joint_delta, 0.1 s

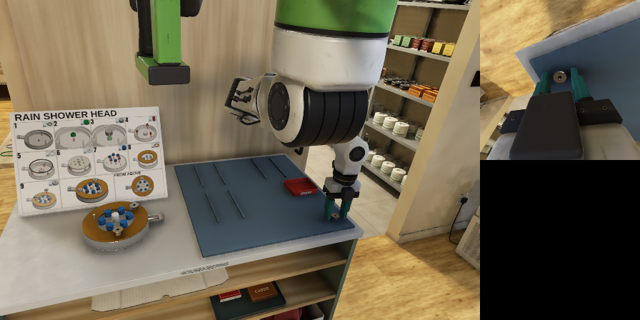R joints 7 76 113 94 -75 -69 89, 557 -357 878, -3 1 -100, 27 96 0, 42. Torso joints 532. Base. Camera -5 287 1463, 78 -41 -47, -43 -90 7

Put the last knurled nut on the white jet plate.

R505506506512519505477500 B500500500
